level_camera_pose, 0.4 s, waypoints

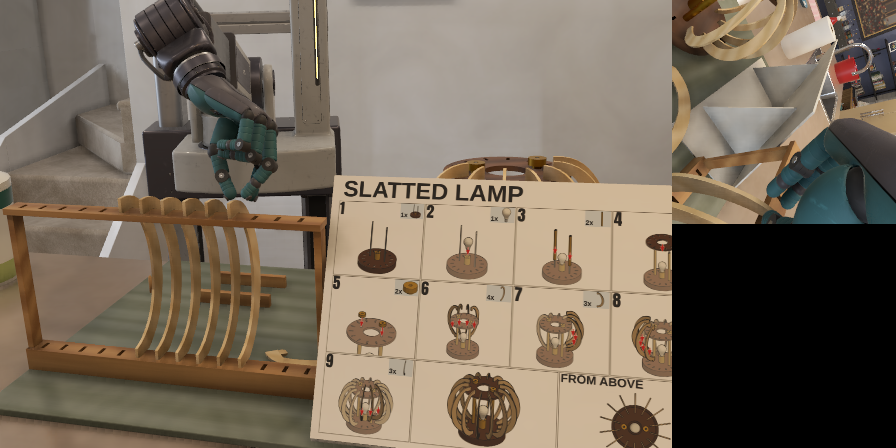R -121 233 876, -11 89 -44, 97 0 -25, 9, tips 15 35 122, 23 60 122, 6 59 123, -9 31 78, -18 32 71. Base. Camera 1412, -1 30 95, 100 3 0
R470558469489589456597500475009t500500500i500500500m500500500r500500500l500500500 B500500500

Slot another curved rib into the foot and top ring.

R469562467488589456597500475009t500501500i500499500
